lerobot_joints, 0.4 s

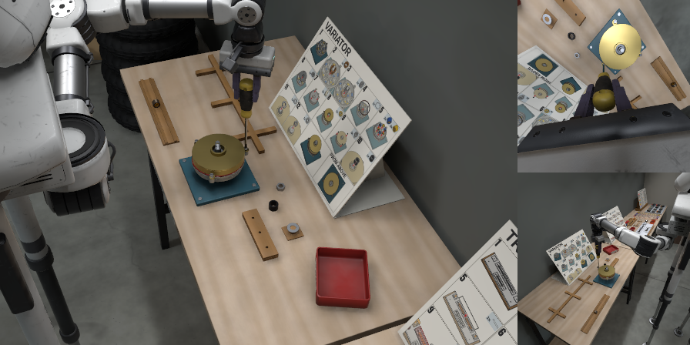R joints -85 108 79 108 69 95 -84, 640 211 1084, -1 0 -100, -85 53 1, 31. Torso joints 670. Base. Camera 248 -831 1982, 26 64 -72, 93 -36 3
{"j1.pos": -84.8, "j2.pos": 107.5, "j3.pos": 78.8, "j4.pos": 108.0, "j5.pos": 69.5, "j6.pos": 95.3, "j7.pos": -83.5, "grip.pos": 28, "t1.pos": 669.8, "forward.pos": 0.0, "left.pos": 0.0, "turn_left.pos": 0.0}

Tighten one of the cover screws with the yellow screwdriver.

{"j1.pos": -84.2, "j2.pos": 102.5, "j3.pos": 75.5, "j4.pos": 108.2, "j5.pos": 73.5, "j6.pos": 99.5, "j7.pos": -29.6, "grip.pos": 0, "t1.pos": 668.9, "forward.pos": 0.0, "left.pos": 0.0, "turn_left.pos": 0.0}
